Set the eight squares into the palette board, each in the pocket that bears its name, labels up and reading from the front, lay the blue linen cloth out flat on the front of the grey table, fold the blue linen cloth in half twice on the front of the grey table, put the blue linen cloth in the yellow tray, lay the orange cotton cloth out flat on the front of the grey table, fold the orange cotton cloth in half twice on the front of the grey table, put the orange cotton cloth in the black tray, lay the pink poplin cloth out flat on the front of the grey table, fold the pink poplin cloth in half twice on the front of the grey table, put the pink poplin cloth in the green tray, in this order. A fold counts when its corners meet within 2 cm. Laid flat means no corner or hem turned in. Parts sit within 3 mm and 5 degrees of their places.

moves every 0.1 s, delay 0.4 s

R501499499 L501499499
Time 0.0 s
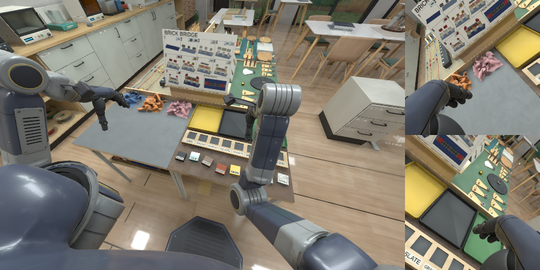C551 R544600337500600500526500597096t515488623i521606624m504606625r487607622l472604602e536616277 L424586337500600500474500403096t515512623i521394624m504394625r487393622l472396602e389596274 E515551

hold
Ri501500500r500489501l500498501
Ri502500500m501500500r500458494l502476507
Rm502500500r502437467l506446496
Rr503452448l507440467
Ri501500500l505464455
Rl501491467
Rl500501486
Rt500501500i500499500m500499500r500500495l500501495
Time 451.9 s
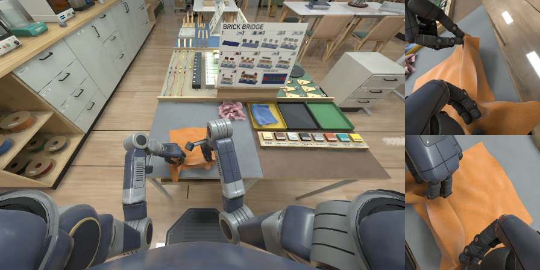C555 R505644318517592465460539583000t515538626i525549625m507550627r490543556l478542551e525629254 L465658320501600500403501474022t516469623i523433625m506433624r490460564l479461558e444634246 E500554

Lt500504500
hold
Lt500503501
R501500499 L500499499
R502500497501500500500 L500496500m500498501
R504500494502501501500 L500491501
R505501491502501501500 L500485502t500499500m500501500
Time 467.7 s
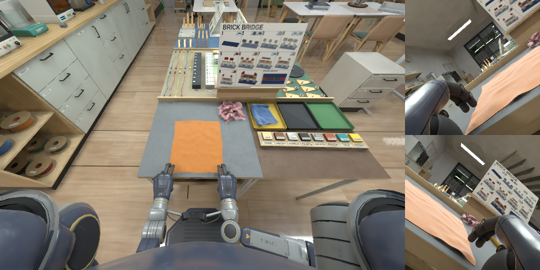C555 R519661304500573568500432573065t515506624i524586625m506587625r490540566l479539559e591620229 L461661304500573568500568427065t515494624i524414625m506413625r490460566l479461560e458604184 E500554

hold
R500500500
hold
R500500498 L500500498
R499500495e502500504 L499500497
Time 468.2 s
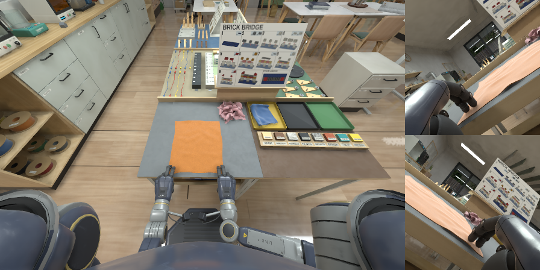C555 R519665304500573568500432573065t515506624i524586625m506587625r490540566l479539559e590621229 L461665304500573568500568427065t515494624i524414625m506413625r490460566l479461560e458605185 E500554

R500500493 L499500494
R500500492 L500500492
R500500490 L500500491
R500500489 L500500491
R500500490 L500500490
R501500491 L499500490
R501500491 L499500491
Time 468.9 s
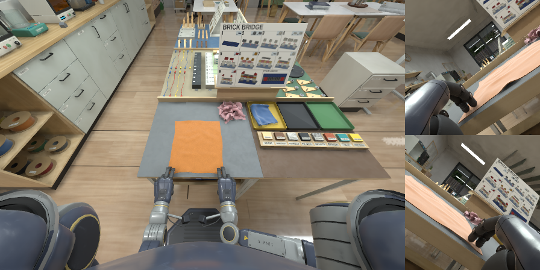C555 R519665301500573568500432573065t515506624i524587625m506587625r490540566l479539559e591620230 L461665302500573568500568427065t515494624i524414625m506413625r490460566l479461560e458603184 E500554

R501500491 L499500492
R500500494 L499500494
R499500496 L499500496
hold
R500500500
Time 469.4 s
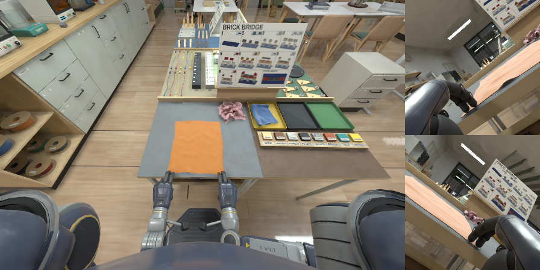C555 R519665296500573568500432573066t515506624i524587625m506587625r490540566l479539559e592620230 L460665297500573568500568427065t515494624i524414625m506413625r490460566l479461560e457600181 E500554

L500500500
hold
R500499500
R500497501 L500497501
R499494502 L500494503
R499491504 L500491506
R499489508 L500490509
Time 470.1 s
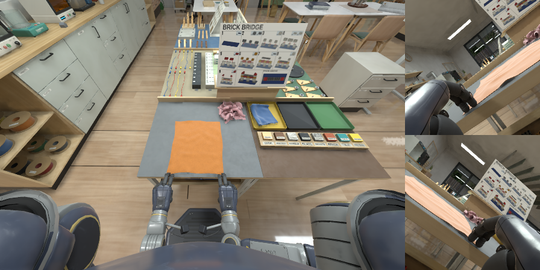C555 R519665294500573568500432573066t515506624i524587625m506587625r490540566l479539559e592619230 L460665295500573568500568427065t515494624i524414625m506413625r490460566l479461560e457599181 E500554

R499492512 L500493512
R499496515 L500497515
R499501515 L501501516
R499505514 L501504514
R499509508 L500509508
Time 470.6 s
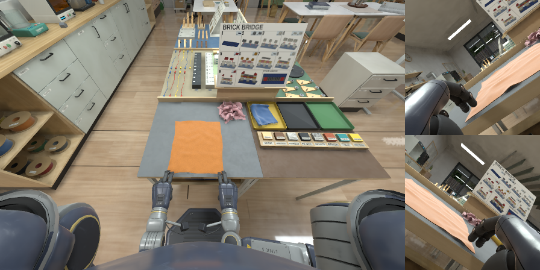C555 R519662296501573568500432573066t515506624i524587625m506587625r490540566l479539559e593619230 L460662297500573568500568427065t515494624i524414625m506413625r490460566l479461560e457599181 E500554

R499511502 L499512502
R499509500 L498510500
R500506500 L499506500
R500504500 L500503500
R500502500
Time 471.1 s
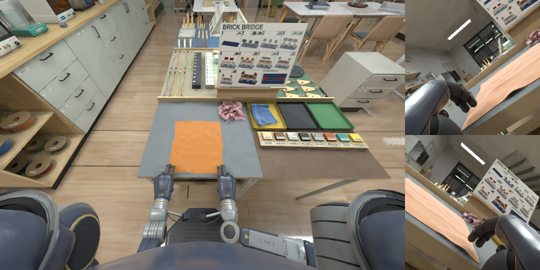C555 R519663303501573568500432573066t515506624i524587625m506587625r490540566l479539559e591620230 L461663304500573568500568427065t515494624i524414625m506413625r490460566l479461560e458604185 E500554

hold
Rm500498500
Li500501501m500502500
R501502499i500498501 L499502498
R501502497 L499502497
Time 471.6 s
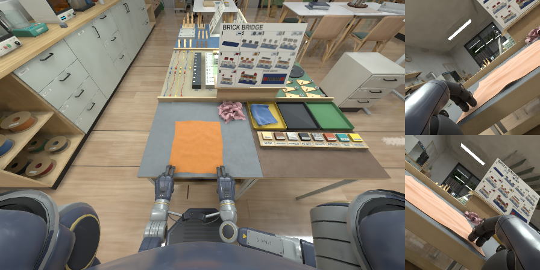C555 R519666304500573569500431573067t515506624i524588625m506588625r490540566l479539559e590621230 L460666305500573569500569427066t515494624i524412625m506412625r490460566l479461560e457606186 E500554

R500502494m500497500 L499502494i500503500
R500502492i499497500 L499502492m500503500
R500502491i499496500 L500502490
R500502491i499495500m500496500 L500502489i500504500
R500502491 L500502489
R500503491 L500501489m500504500
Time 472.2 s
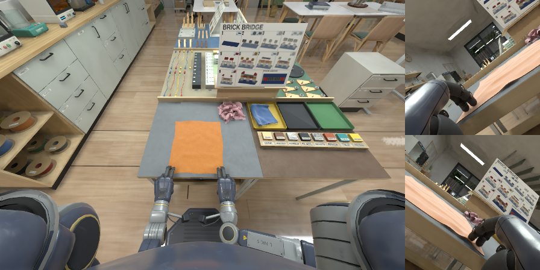C555 R519666302500573569501431573068t515506624i524589626m507588625r490540566l479539559e590621230 L460666303500573569500569427067t514494624i524412626m506412625r490460566l479461560e457605185 E500554

R500503491i500495500m499495500 L499502490i499504500
R500503492 L498503492
R501503494i500494500 L499503493m499503500
R501503496 L499504495
R500503497m500495500
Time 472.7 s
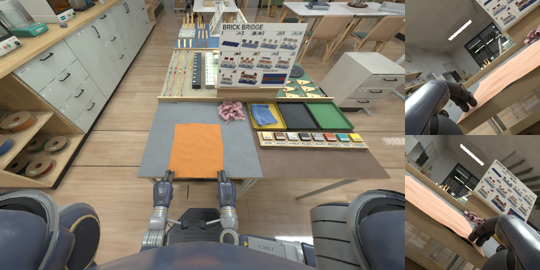C555 R519666297500572569501431572067t515506624i523588625m507588625r490540566l479539559e591620230 L460665298500573569500569427066t515494624i524413625m507413625r490460566l479461560e457601183 E500554

Ri500494500
Rm500494500 Li500504500m500504500
hold
Rm500494499
R500502500 L500503499
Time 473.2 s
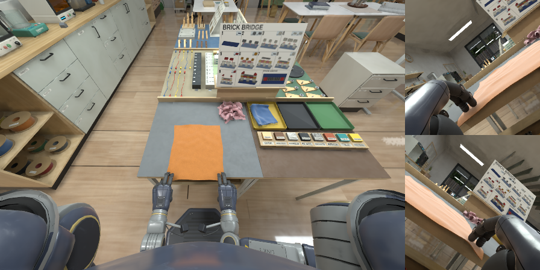C555 R519666295500572569501431572067t515506624i524588625m506588625r490540566l479539559e591620230 L460666296500572569500569428066t515494624i523413625m506412625r490460566l479461560e457600182 E500554

R500500500 L500500499
R500498501 L500497500i500505500
R500494503e503498503 L500493502i500504500m500504500
R500491506 L500490504i500502500
R499491510i500502500m500502501 L500491509i500498500m500498500
R499494513i500504500m500504501 L500494513i500497500m500497500
R499495515i500504500m500504500 L499495515i500497500
R500494515 L499494515i500498500m500498500
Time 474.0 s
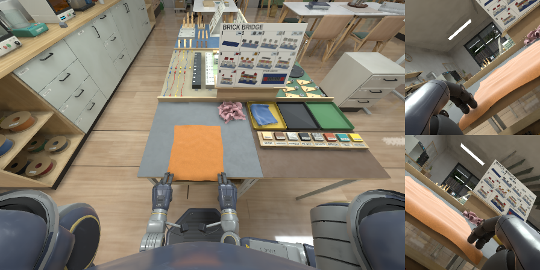C555 R519664296500573568500432573061t515506624i524583625m506583625r490540566l479539559e592620230 L460664296500573568500568427062t515494624i524417625m506416625r490460566l479461560e457599181 E500554

R500494514 L500493513
R500492512 L501491511
R500488507 L500488506
R500485502 L500486502
R501485500 L500487501
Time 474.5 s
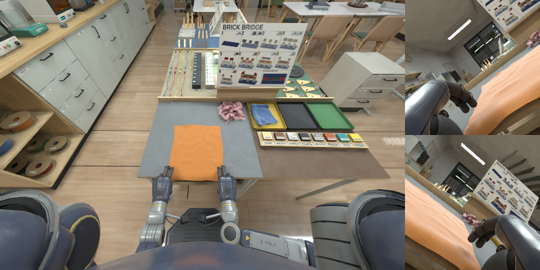C555 R519661303501573568500432573065t515507624i524586625m506586625r490540566l479539559e592620230 L460660302500573568500568427065t515493624i524414625m506414625r490460566l479461560e457602183 E500554

R501487499 L500489501
R500491499t500501500 L499492500
R499494500 L499495500
R499497500 L499498500
hold
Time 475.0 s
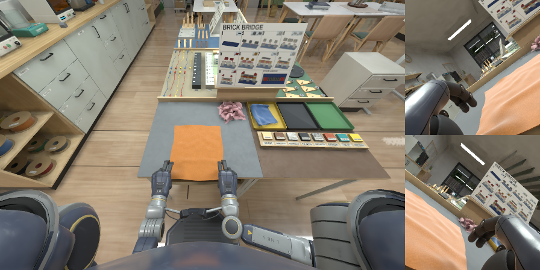C555 R519654306500573568501432573066t515506624i524586625m506587625r490540566l479539559e592619229 L460654306500573568500568427065t515493624i524413625m506413625r490460566l479461560e457602183 E500554

hold
R499502498t500504500i500496500m500496500 L500502498t500495500i500504500m500504500
R499504496t500505500i500495500m500495500 L499504496t500494500i500505500m500505500
R499505495t500505500i500495500m500495500 L499504495i500505500m500505500
R500505496t500505500i500495500m500495500 L500504495t500495500i500505500m500505500
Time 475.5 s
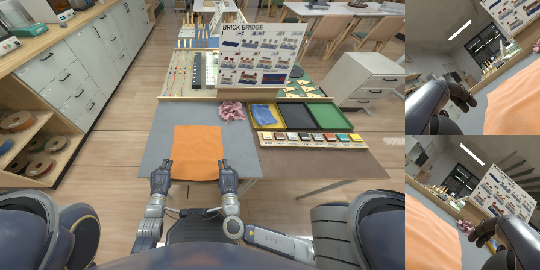C555 R519652306500573568500432573065t515507624i524586625m506587625r490540566l479539559e593619228 L460652306500573568500568427065t515493624i524413625m506413625r490460566l479461560e457601182 E500554

R500504496i500495500m500495500 L500504495t500496500i500505500m500505500
R500503496t499504500i500495500m500495500 L499503496t500496500i500505500m500505500
R500502497t499504500i500495500m500495500 L499502497t500496500i500505500m500505500
R500502498t500504500i500495500m500496500 L500503498t500496500i500505500m500505500
R499502498t500504500i500495500m500496500 L500502499t500496500i500505500m500505500
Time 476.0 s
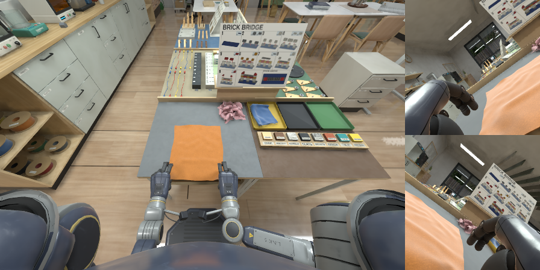C555 R519654304500573568500432573051t516513624i524579625m506580625r490540566l479539559e593619229 L460654304500573568500568427051t515486624i524421625m506420625r490460566l479461560e457600181 E500554

Rt500504500i500495500m500496500 Lt500496500i500505500m500505500
Rt500504500i500495500m500496500 Lt500496500i500505500m500505500
Rt500505500i500495500m500496500 Lt500496500i500505500m500505500
Rt500505500i500495500m500496500 Lt500496500i500505500m500505500
Rt500505500i500495500m500496500 Lt500496500i500505500m500505500
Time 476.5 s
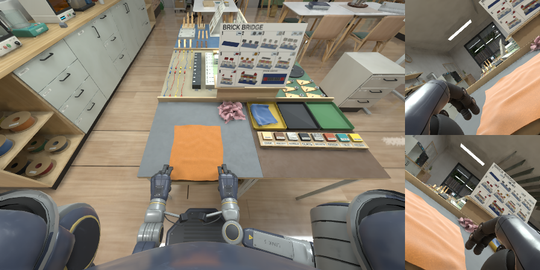C555 R519655303500573568500432573038t515519624i524571625m506572625r490540566l479539559e593619229 L460655303500573568500568427037t515480624i524429625m506428625r490460566l479461560e456600181 E500554

Rt500505500i500495500m500496500 Lt500496500i500505500m500505500
Rt500505500i500495500m500496500 Lt500496500i500505500m500505500
Rt500505500i500495500m500496500 Lt500495500i500505500m500505500
Rt500505500i500494500m500496500 Lt500495500i500505500m500505500
Rt500505500i500494500m500496500 Lt500495500i500506500m500505500
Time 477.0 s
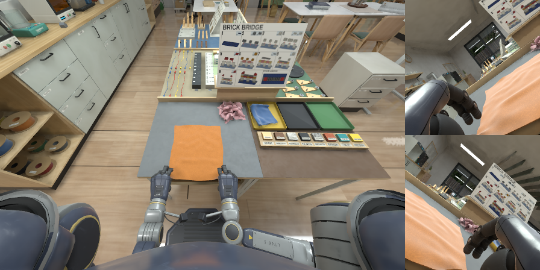C555 R519655303500573568500432573024t515526625i524563625m506566625r490540566l479539559e593619229 L460655303500573568500568427023t515475624i524437625m506436626r490460566l479461560e456600181 E500554

Rt500505500i500494500m500496500 Lt500495500i500506500m500506500
Rt500505500i500494500m500496501 Lt500495500i500506500m500506500
Rt500505500i500494499m500496500 Lt500495500i500506499m500506500
Rt500505500i500495499m500495500 Lt500495500i500506498m500506499
Rt500506500m500494500 Lt500495500
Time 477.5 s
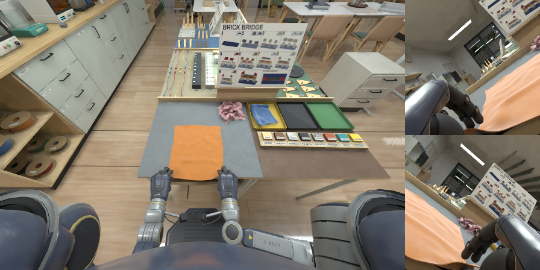C555 R519655303500573568500432573008t515534625i524555626m506559625r490540566l479539559e593619229 L460655303500573568500568427008t515467624i524445626m506444626r490460566l479461560e456600181 E500554

Rt500508500m500494500 Lt500493499
Rt500505499i499497499m500494499 Lt500494499i499500500m500502499
Rt501508497i499496499m500496498 Lt501490497i498502499m500505498r500500499l500500499
Rt502515496i498494498m500492497r500500498l500501499 Lt501486495i498505498m500507496r500500497l501500497
Rt502521494i497492497m499491496r500500497l500500497 Lt501483494i498507498m499509496
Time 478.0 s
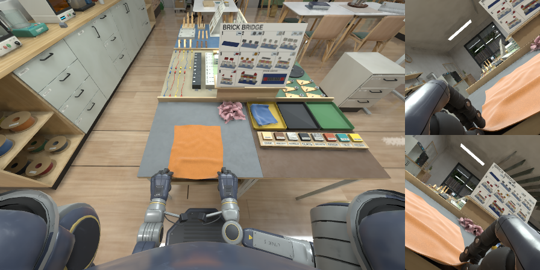C555 R519655303500573568500432573000t515537626i525549625m506553626r490540566l479539559e593619229 L460655303500573568500568427000t515464625i525451625m506451626r490460566l479461560e456600181 E500554

Rt502521494r500500497l501500497 Lr500500497l501499497
Rm499491495r500500497l501500497 Lr500500497
Rm500490495r500500497 Lm499508495r500500497l500500498
Rt503520493r500500497l500500498 Lr500500497l500500498
R500497502499500500500t503523492i496492496m499489494r500500497l500500498 L500498501499500500500t502480493i497507497m499509495l500500498
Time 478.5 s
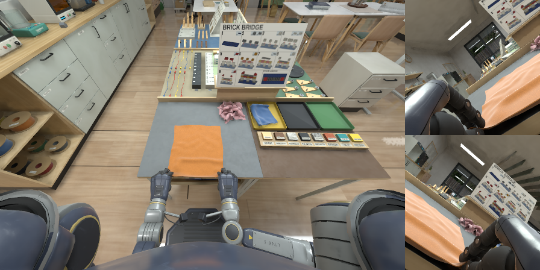C555 R519655303500573568500432573000t514539626i525548625m506551627r490540564l479539557e593619229 L460655303500573568500568427000t515463625i524451625m507451626r490460563l479461557e456600181 E500554

R500493504497500500500m498489494l500500498 L500494502498500500500r500499497l500499498
R501488506495500500500t502523492i496491496r500501497l500501498 L500488505496500500500l500499498
R501483508493500500500 L501482509493500500500i498508497m498510495
R501480511492500500500l500501499e499501498 L501479512491500500500r499499499l500499499
R500479513492500500500r500501499l500501499 L500479514491500500500
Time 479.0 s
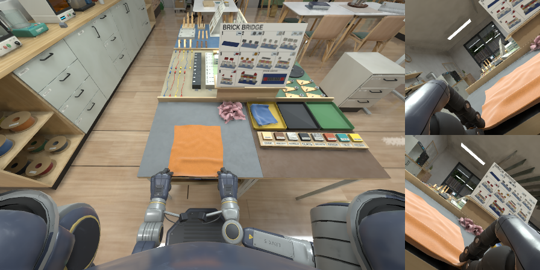C555 R519654303500574567500433574000t515539626i525549625m508551627r490540559l479539554e593619229 L460654303500574567500567426000t515462625i523452625m507451626r490460559l479460553e456600181 E500554

R499480514490500500500 L499480517490500500500r500499499l500499499
R500481517488500500500r500501499l500501499 L498482518488500500500r500498499
R500482520487500500500r499501499 L499483518487500500500e496532528
R500483521487500500500r499502499 L499484520487500500500
R500485522488500500500 L499486521488500500500
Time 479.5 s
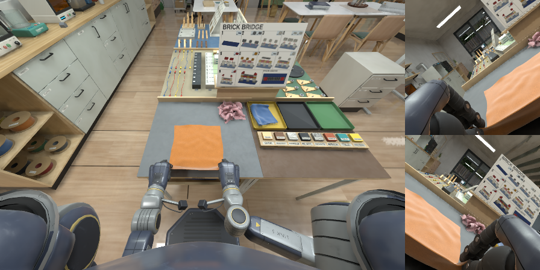C555 R519645309500583556501444583000t514540626i524549625m508551627r490541557l479541551e592619227 L460644309500583556500556417000t515462625i524452625m504453626r490458557l478458551e457601182 E500554

R500488522488500500500 L500488522487500500500
R500489522488499499500 L500489522487500500500
R500491523487499499500 L499491523487500500500
R500492524487500500500 L499493524486500500500
R500493524487500500500 L499495524486500500500
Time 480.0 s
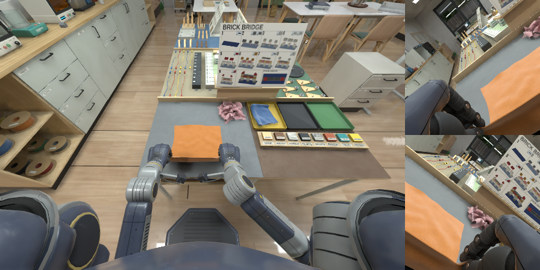C555 R519636319500594535501465594000t514540626i524550625m508551627r490543556l478542551e576628228 L460636319500594535500535406000t515462625i524452625m504453626r490457556l478458551e456619200 E500554

R500495524487500500500 L500496524487500500500
R500496523488500500500 L501497524487501500500
R500498523488500500500e457486537 L501498524487500500500
R501500524487500499500 L501499523487500500500
R500503524488500500500 L501501523488500500500
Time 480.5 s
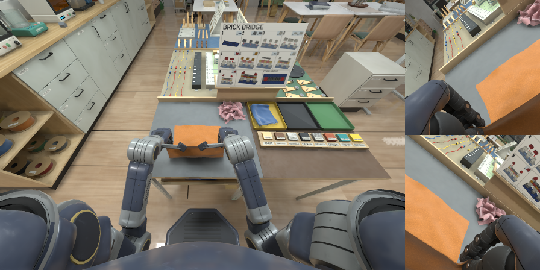C555 R519632331500599510501490599000t514540626i524550625m508551627r490543556l478542551e545634242 L460633331500599511500511401000t515462625i524452625m504453626r490457556l478458551e444634239 E500554

R500504524489500500500 L500504523489500500500
R500506523490500500500 L500506523489500500500
R499508523490500500500 L501507522490500500500
R500510523490500500500 L500509522490500500500
R501511523490500500500 L500511522490500500500
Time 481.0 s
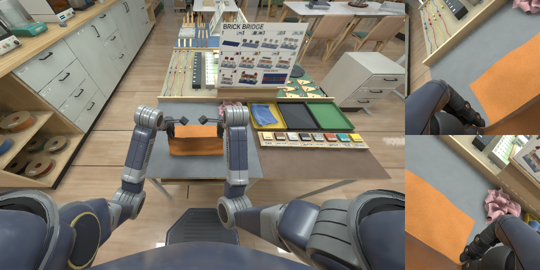C555 R519633344499599486501514599000t514540626i524550625m508552627r490543556l478542551e524626262 L460633344500599486500486401000t515461625i524452625m504453626r490457556l478458551e434628269 E500554

R501512522490500500500 L501512522490500500500
R501513521491500500500 L502512522491500500500
R501514520492500500500 L501512521492500500500
R500515519493500500500 L500514521493500500500
R500516518494500500500 L501516519494500500500
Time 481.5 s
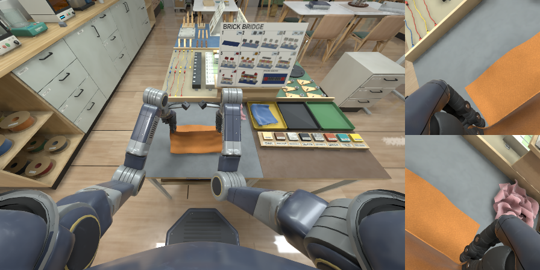C555 R519638356500594466500534594000t514541626i524550625m508552627r490543556l478542551e519616279 L460638356500594466500466406000t515461625i524451625m504453626r490457556l478458551e433620284 E500554

R501517516494500500500 L501517516494500500500
R502517514494500500500 L502516514494500500500
R501515513494500500500 L502515513494499500500
R501511510496500500500 L501511510496500500500
R501507506498500500500 L500506506498500500500
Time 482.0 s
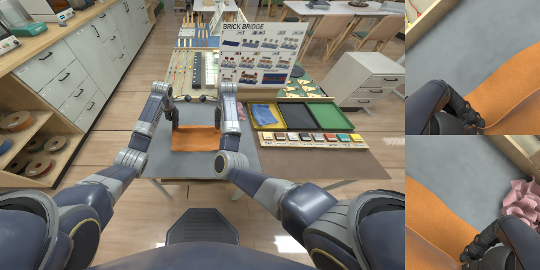C555 R519646367500587451500549587000t514541626i524550625m508552627r490543556l478542551e521606292 L461646367499587451499451413000t515461625i524451625m504453626r490457556l478458551e436610296 E500554

R500503502 L500502502
L500500500500500500500
hold
hold
hold
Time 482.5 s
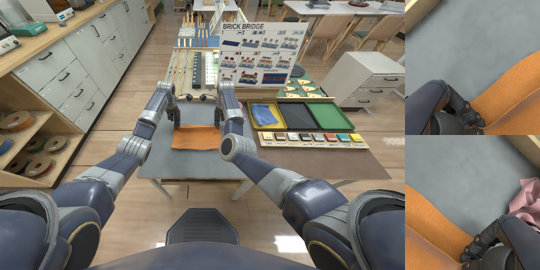C555 R520653372500583444500556583000t514541626i524550625m508552627r490543556l478542551e526597301 L461653372500583444500444417000t515461625i524451625m504453626r490457556l478458551e440601303 E500554

hold
hold
R501499497 L501498498
hold
L500499498
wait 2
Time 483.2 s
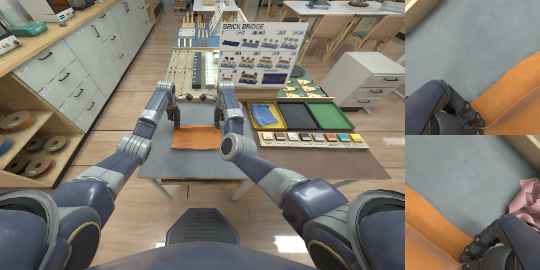C555 R520653372500583444500556583000t514541626i524550625m508552627r490543556l478542551e526596302 L461653372500583444500444417000t515461625i524451625m504453626r490457556l478458551e441600304 E500554

L500499500
R500499500 L500499502
R501498502 L501498504
R501498504 L501498505
R501499505 L500500505
